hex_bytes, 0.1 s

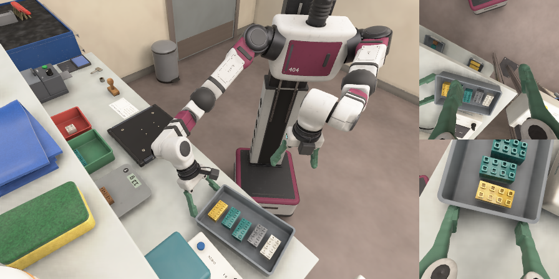R -6 731 395, 38 88 -28, -60 0 -80, 100. L 248 588 443, 0 100 0, 100 0 -6, 100. Camera 758, 1 74 67, 100 -1 0

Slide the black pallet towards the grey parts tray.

8B08028648017EF7D7000800800800800800800000
